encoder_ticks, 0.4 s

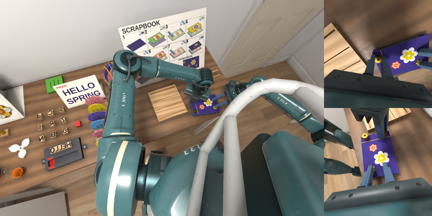R joints 62 50 -77 98 -72 67 109, 417 -127 895, -19 60 -78, 95 31 1, 28. L joints 92 12 -108 94 -89 72 -114, 415 -7 891, 0 0 -100, -27 -96 0, 18. Torso joints 416. Base. Camera 74 141 1596, 37 1 -93, 12 -99 4
2758,2622,1167,3166,1230,2809,3290,28,3090,2180,814,3116,1032,2864,754,18,416,0,0,2048

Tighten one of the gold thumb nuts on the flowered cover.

2755,2619,1162,3163,1222,2806,3291,28,3089,2178,814,3112,1032,2863,743,33,415,0,0,2048
